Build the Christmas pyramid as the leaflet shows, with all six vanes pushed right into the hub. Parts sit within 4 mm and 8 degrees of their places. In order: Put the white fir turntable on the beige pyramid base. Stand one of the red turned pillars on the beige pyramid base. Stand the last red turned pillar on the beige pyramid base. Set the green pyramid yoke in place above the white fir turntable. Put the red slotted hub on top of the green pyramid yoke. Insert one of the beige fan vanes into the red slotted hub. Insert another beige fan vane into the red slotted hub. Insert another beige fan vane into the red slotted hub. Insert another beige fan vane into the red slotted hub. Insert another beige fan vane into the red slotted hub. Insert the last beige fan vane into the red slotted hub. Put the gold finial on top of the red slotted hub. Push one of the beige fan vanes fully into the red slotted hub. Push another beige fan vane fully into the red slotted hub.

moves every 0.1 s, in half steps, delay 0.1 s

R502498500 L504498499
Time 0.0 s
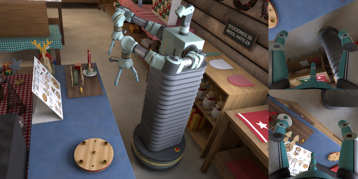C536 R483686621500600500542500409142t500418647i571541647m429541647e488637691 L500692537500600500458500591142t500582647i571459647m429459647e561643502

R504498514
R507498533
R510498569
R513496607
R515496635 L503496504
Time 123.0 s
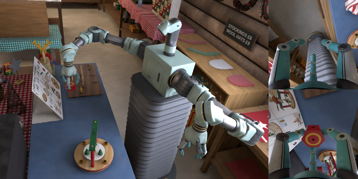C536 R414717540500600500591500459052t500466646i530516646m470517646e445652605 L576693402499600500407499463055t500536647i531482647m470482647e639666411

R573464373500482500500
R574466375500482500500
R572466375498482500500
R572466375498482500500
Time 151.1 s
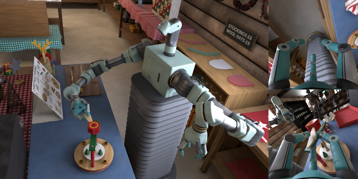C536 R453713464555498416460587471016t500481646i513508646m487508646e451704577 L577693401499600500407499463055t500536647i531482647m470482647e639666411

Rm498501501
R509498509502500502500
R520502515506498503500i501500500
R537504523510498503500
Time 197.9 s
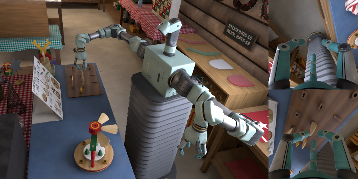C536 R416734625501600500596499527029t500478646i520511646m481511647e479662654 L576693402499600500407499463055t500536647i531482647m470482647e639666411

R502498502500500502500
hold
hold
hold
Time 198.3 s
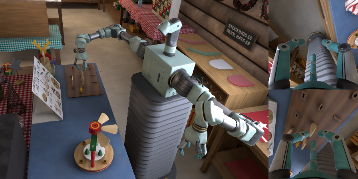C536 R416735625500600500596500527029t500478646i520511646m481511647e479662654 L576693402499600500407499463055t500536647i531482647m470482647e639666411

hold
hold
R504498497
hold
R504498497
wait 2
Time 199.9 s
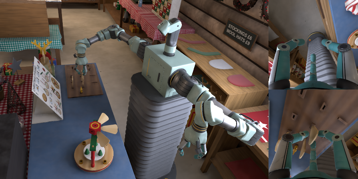C536 R416746624500600500596500528029t500478646i520511646m481511647e476663652 L576693402499600500407499463055t500536647i531482647m470482647e639666411

hold
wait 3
Rt500505500i496498500m504498500
hold
Rm505498500
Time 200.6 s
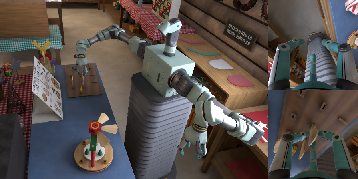C536 R416746624500600500596500528025t500480646i518510646m482510647e476663652 L576693402499600500407499463055t500536647i531482647m470482647e639666411

Rt500505500i496498500m505497500
Ri496498500m504497500
Rt500504500i496498500m505497500
Rt500505500i496498500m505497500
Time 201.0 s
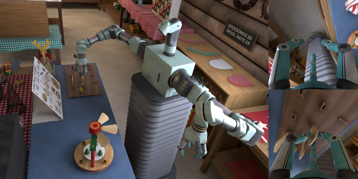C536 R416746624500600500596500528014t500486646i514508646m487507647e476663652 L576693402499600500407499463055t500536647i531482647m470482647e639666411

Ri496498500m505497500
Rt500505500i496498500m505497500
Rt500499500i496497500m501499499
Ri495497500
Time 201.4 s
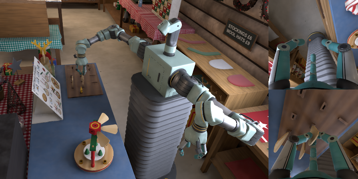C536 R416746624500600500596500528006t500489647i510507647m492506648e476663652 L576693402499600500407499463055t500536647i531482647m470482647e639666411

Ri495496499
Rt500502499m501499499
Rt500508497i493495495m508495496
Rt500514493i486492490m516491490
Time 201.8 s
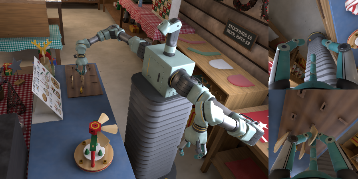C536 R416746624500600500596500528004t500487647i506504647m492505646e476663652 L576693402499600500407499463055t500536647i531482647m470482647e639666411

Rt500518490i481489485m520488486
R502496502i482489486
R502486502t500516491
R502474502
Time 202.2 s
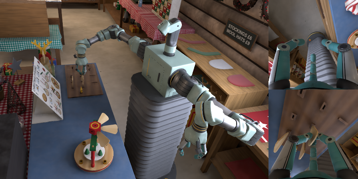C536 R416746624500600500596500528000t500489646i505504646m494504645e476663652 L576693402499600500407499463055t500536647i531482647m470482647e639666411

R502460500
R502452500
R502450500
R502456502
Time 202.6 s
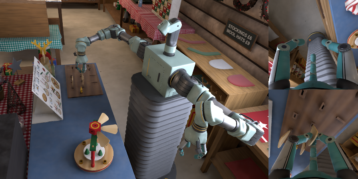C536 R416741624500600500596500528000t500489646i505504646m494504645e477663653 L576693402499600500407499463055t500536647i531482647m470482647e639666411

R502468500
hold
hold
hold
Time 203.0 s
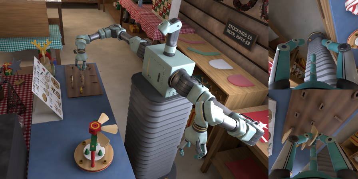C536 R416736624500600500596500528000t500489646i505504646m494504645e478662654 L576693402499600500407499463055t500536647i531482647m470482647e639666411

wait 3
R510480497498496498500
R521464489494490497500
R549448475487474494500
R573444458479460491500
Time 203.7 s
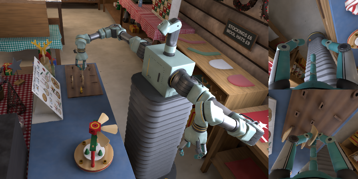C536 R417734624501600499595499530000t500489646i505504646m494504645e479662654 L576693402499600500407499463055t500536647i531482647m470482647e639666411

R586448436470448490500
R582452418465444493500
R569458400459442496500
R555462387458442500500
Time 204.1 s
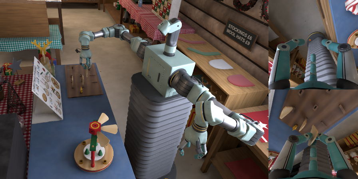C536 R428726615507599487586501551000t500489646i505504646m494504645e485664658 L577692402499600500407499463055t500536647i531482647m470482647e639666411

R542464379454444502500
R535466376452444505500
R531466373452446507500
R526466369451446509500
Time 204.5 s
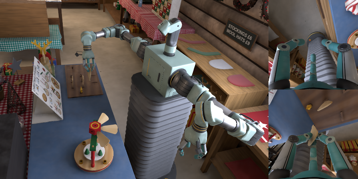C536 R436721596513594467566516573000t500489646i505504646m494504645e484663657 L576693401499600500407499463055t500536647i531482647m470482647e639666411

R522466368451448509500
R520466364451448509500e446478457
R518468364449448511500e439476450
R515470363449450511500e436476442
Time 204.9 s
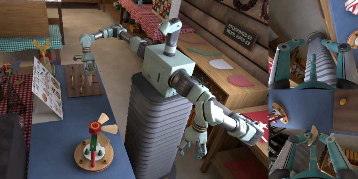C536 R439716575521584450542539582000t500489646i505504646m494504645e478661653 L576693402499600500407499463055t500536647i531482647m470482647e639666411

R513472361447450511500
R513474361447452513500
R511476359445454514500
R513478359446456516500
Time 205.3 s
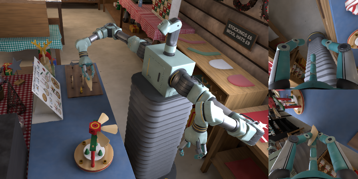C536 R442711553533570436516562576000t500489646i505504646m494504645e467658644 L576693401499600500407499463055t500536647i531482647m470482647e639666411

R511482357444456518500
R511486357444458520500
R511490357442462520500e435540392
R510494355440464522500
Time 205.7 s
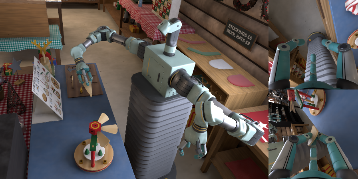C536 R443708530544553428493582556000t500489646i505504646m494504645e456661630 L576693401499600500407499463055t500536647i531482647m470482647e639666411

R509500357438470523500
R507506358437474525500
R505512360437478525500
R505516362437482525500
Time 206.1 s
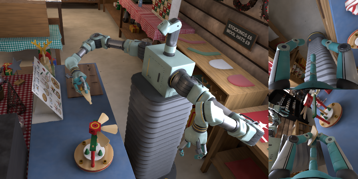C536 R444707507553535423474593525000t500489646i505504646m494504645e447670613 L576693401499600500407499463055t500536647i531482647m470482647e639666411

R508516368439484525500
R513516373444486522500e499584373
R518514382452488519500e505572376
R522510394460490516500e508556382
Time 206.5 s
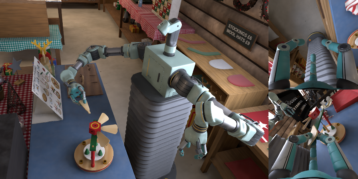C536 R445709486558517420461592491000t500489646i505504646m494504645e444684594 L576693401499600500407499463055t500536647i531482647m470482647e639666411

R523508416471494512500e510540410
R522504440
R516500468490500503500
hold
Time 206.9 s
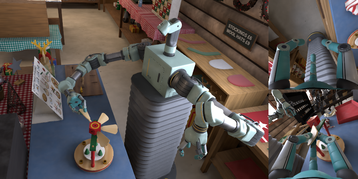C536 R448711470561507421455585473000t500489646i505504646m494504645e445691578 L577693401498600501407499463055t500536647i531482647m470482647e639666411

hold
hold
hold
hold
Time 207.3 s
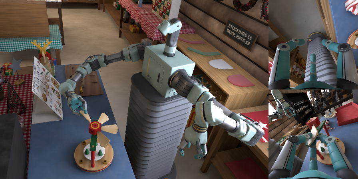C536 R449711468560505420455585471000t500489646i505504646m494504645e446692577 L577693401499600500407499463055t500536647i531482647m470482647e639666411

hold
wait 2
R501496508
hold
hold
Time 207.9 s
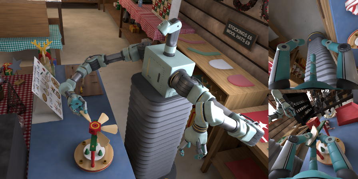C536 R449711469560505420455585472000t500489646i505504646m494504645e446692577 L577693401499600500407499463055t500536647i531482647m470482647e639666411

R501498504
hold
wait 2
R504498499
R507498495
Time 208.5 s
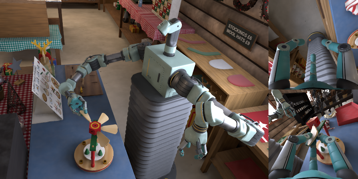C536 R449711469560505420455585472000t500489646i505504646m494504645e446692577 L577693401499600500407499463055t500536647i531482647m470482647e639666411

R511498490
R513498490
R513498490
R513498490
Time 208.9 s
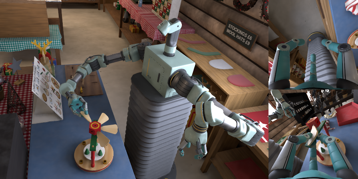C536 R450711467560505420455585472000t500489646i505504646m494504645e446693576 L577693401499600500407499463055t500536647i531482647m470482647e639666411

hold
hold
hold
hold
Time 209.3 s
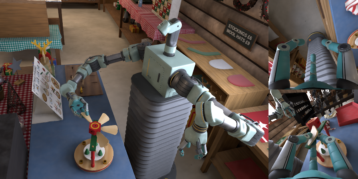C536 R451711466560505420455585472000t500489646i505504646m494504645e446693575 L577693401499600500407499463055t500536647i531482647m470482647e639666411

hold
hold
hold
R504498499
R507498495
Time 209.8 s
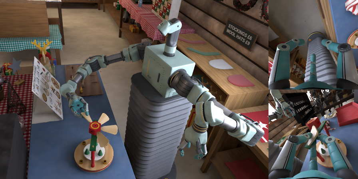C536 R451711466560505420455585472000t500489646i505504646m494504645e446693575 L577693401499600500407499463055t500536647i531482647m470482647e639666411

R509498493
R511496492
R507496495
hold
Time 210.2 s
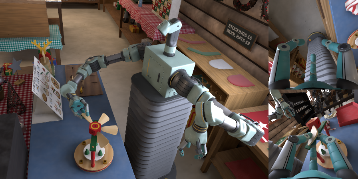C536 R452712464560505420455585472000t500489646i505504646m494504645e446693574 L577693401499600500407499463055t500536647i531482647m470482647e639666411

hold
hold
hold
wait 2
Rt500508496i491494494m510494494
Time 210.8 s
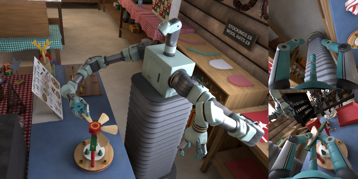C536 R453711464560505420455585472000t500489646i505504646m494504645e446694574 L577693401499600500407499463055t500536647i531482647m470482647e639666411

Rt500501500i499500500m501500500
Rt500498500i501501500m499501500
Rt500497500i502501500m497501500
Rt500497499i503501499m497501499
Rt500493500i508504500m492504500
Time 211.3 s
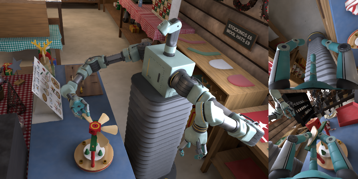C536 R453711464560505420455585472005t500487647i507505646m493505646e446694574 L577693401499600500407499463055t500536647i531482647m470482647e639666411

Ri509504500m492504500
Rt500496500m493503501
Rm496502501
hold
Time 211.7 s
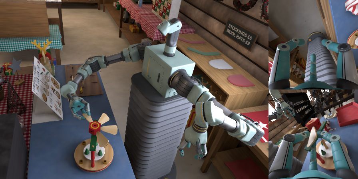C536 R453711464560505420455585472020t500480647i515509646m485509646e446694574 L577693401499600500407499463055t500536647i531482647m470482647e639666411

R509500509504500499500
R523502517508500501500
R539504523516500500500
R558502526522498499500
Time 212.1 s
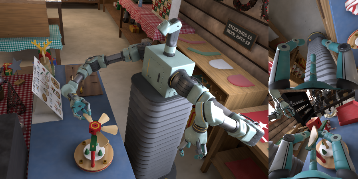C536 R454712465560507421455585474023t500480646i516509646m483510647e446693575 L577693401499600500407499463055t500536647i531482647m470482647e639666411

R571498520529498492500
R579496513535496487500
R581496501540496480500e486452490
R579496489543494474500e488450469
